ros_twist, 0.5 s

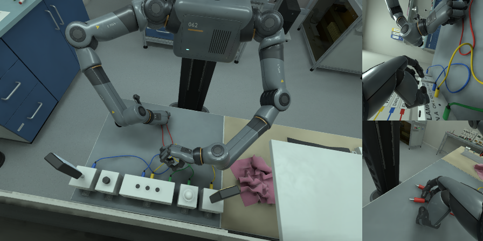R 324 -181 2, -30 -13 -95, -25 97 -5, 11, tips 17 27 107, 26 66 108, 6 44 75, -13 40 67. L 584 -112 100, 43 -55 -71, 47 81 -34, 11, tips 17 -27 107, 26 -66 109, 6 -44 75, -13 -40 66. Base. Camera 782 -77 793, -51 1 -86, -10 99 7

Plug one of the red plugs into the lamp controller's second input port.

right_twist: {linear: {x: -0.001, y: 0.000, z: -0.017}, angular: {x: 0.00, y: 0.00, z: 0.00}}
right_gripper: {position: 0.011}
right_thumb: {thumb_x: 0.000, thumb_y: 0.000, thumb_z: 0.000}
right_index: {index_x: -0.001, index_y: 0.000, index_z: 0.002}
right_middle: {middle_x: 0.000, middle_y: 0.000, middle_z: 0.000}
right_ring: {ring_x: 0.000, ring_y: 0.000, ring_z: 0.000}
left_twist: {linear: {x: 0.000, y: 0.000, z: 0.000}, angular: {x: 0.00, y: 0.00, z: 0.00}}
left_gripper: {position: 0.012}
left_thumb: {thumb_x: 0.000, thumb_y: 0.000, thumb_z: 0.000}
left_index: {index_x: 0.000, index_y: 0.000, index_z: 0.000}
left_middle: {middle_x: 0.000, middle_y: 0.000, middle_z: 0.000}
left_ring: {ring_x: 0.000, ring_y: 0.000, ring_z: 0.000}
cmd_vel: {linear: {x: 0.000, y: 0.000}, angular: {z: 0.000}}
